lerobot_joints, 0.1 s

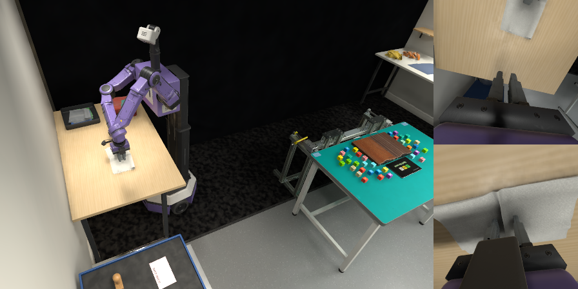R joints 73 -9 73 69 54 85 67, 408 133 814, 0 0 -100, 17 99 0, 33. L joints 151 12 -17 105 17 -53 78, 468 382 1032, 0 -9 -100, -100 6 0, 16. Torso joints 810. Base. Camera 795 1629 2219, -48 -59 -65, -81 57 8
{"right_j1.pos": 72.5, "right_j2.pos": -8.8, "right_j3.pos": 73.3, "right_j4.pos": 68.7, "right_j5.pos": 53.8, "right_j6.pos": 84.6, "right_j7.pos": 67.3, "right_grip.pos": 35, "left_j1.pos": 151.0, "left_j2.pos": 12.4, "left_j3.pos": -17.1, "left_j4.pos": 105.1, "left_j5.pos": 17.4, "left_j6.pos": -53.3, "left_j7.pos": 77.6, "left_grip.pos": 17, "t1.pos": 809.9, "forward.pos": 0.0, "left.pos": 0.0, "turn_left.pos": 0.0}

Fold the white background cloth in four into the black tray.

{"right_j1.pos": 72.2, "right_j2.pos": -9.0, "right_j3.pos": 73.0, "right_j4.pos": 68.0, "right_j5.pos": 53.9, "right_j6.pos": 84.6, "right_j7.pos": 67.0, "right_grip.pos": 32, "left_j1.pos": 150.9, "left_j2.pos": 12.4, "left_j3.pos": -17.0, "left_j4.pos": 104.9, "left_j5.pos": 17.4, "left_j6.pos": -53.4, "left_j7.pos": 77.7, "left_grip.pos": 17, "t1.pos": 809.6, "forward.pos": 0.0, "left.pos": 0.0, "turn_left.pos": 0.0}
